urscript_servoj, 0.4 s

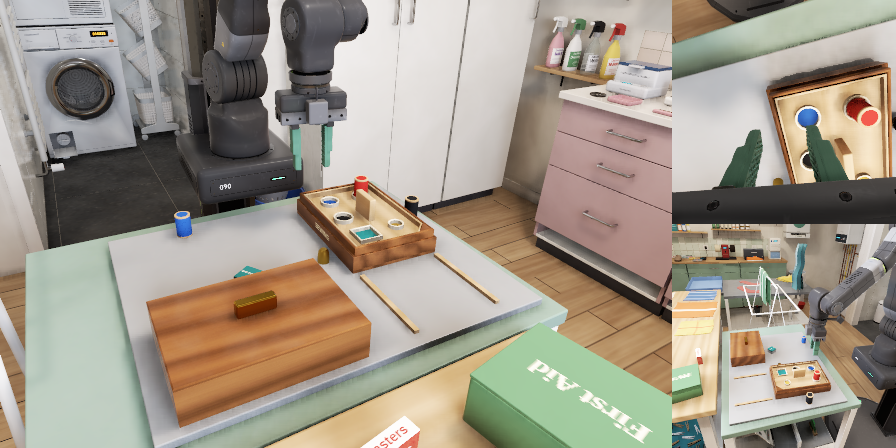R joints -12 26 100 1 54 18, 469 19 127, 0 1 -100, 12 99 1, 40. Torso joints 455. Base. Camera 1202 -292 435, -79 39 -48, 43 90 2
servoj([-0.2017, 0.4508, 1.7515, 0.0100, 0.9362, 0.3178])
rq_move(161)
set_torso([0.455])
set_base([0.000, 0.000, 0.0000])

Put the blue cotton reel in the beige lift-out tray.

servoj([0.0459, 0.4423, 1.7691, 0.0002, 0.9338, 0.1419])
set_base([0.000, 0.000, -0.0002])
